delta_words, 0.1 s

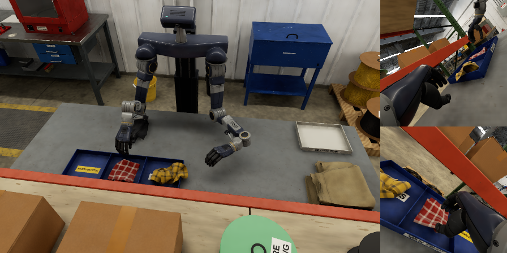R -359 1050 894, -3 98 -21, -14 -21 -97, 40, tips 15 20 124, 21 74 125, 4 75 125, -13 75 122, -28 77 109. L 89 1099 843, -59 73 -35, 62 69 38, 27, tips 15 -26 124, 21 -68 125, 4 -68 125, -13 -68 122, -28 -71 110. Base. Camera 1183, -1 70 71, 100 2 0

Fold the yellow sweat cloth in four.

Rt500500500i500500500m500500500r500500500l500500500 L left 27 down 10 near 6 tipnear 2 cw 3 tipleft 3 close 1t501498500i500501500m500501500r500500500l500499500 B500500500
